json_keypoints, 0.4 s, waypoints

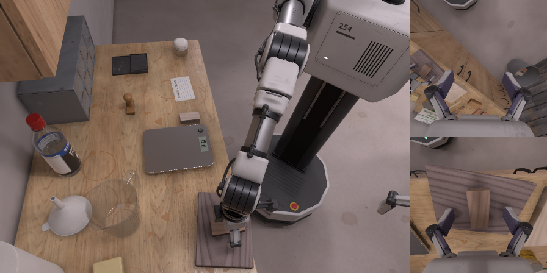R 705 -52 40, 0 0 -100, 71 71 0, 96. L 564 249 255, 0 0 -100, 0 100 0, 96. Camera 940 -10 764, -49 -29 -82, -58 82 5
{"right": {"points": [705.8, -52.2, 160.2, 664.4, -93.1, 40.4, 746.2, -11.5, 40.0]}, "left": {"points": [564.1, 249.0, 374.9, 563.8, 307.1, 254.9, 563.9, 191.1, 254.9]}}

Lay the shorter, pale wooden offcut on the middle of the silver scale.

{"right": {"points": [704.8, -54.3, 178.0, 663.5, -95.4, 58.2, 745.0, -13.4, 57.8]}, "left": {"points": [563.8, 249.0, 374.9, 563.7, 307.1, 255.0, 563.7, 191.1, 254.8]}}
